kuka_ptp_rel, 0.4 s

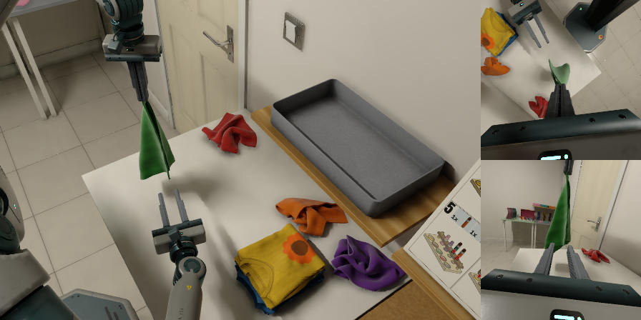R joints 23 53 -58 117 -30 20 -106, 471 -60 189, 26 96 -4, 97 -26 0, 32. L joints 124 30 -108 114 117 -79 133, 505 104 422, 0 0 -100, -83 56 0, 2. Torso joints 784. Base. Camera 241 -784 1115, 37 58 -73, 84 -54 0

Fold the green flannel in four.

R: PTP_REL {A1 0.04, A2 -0.02, A3 0.55, A4 -0.49, A5 0.30, A6 0.73, A7 -0.05}
L: PTP_REL {A1 0.85, A2 0.11, A3 -0.88, A4 0.72, A5 0.42, A6 0.73, A7 6.82}
L: GRIP(0.4)
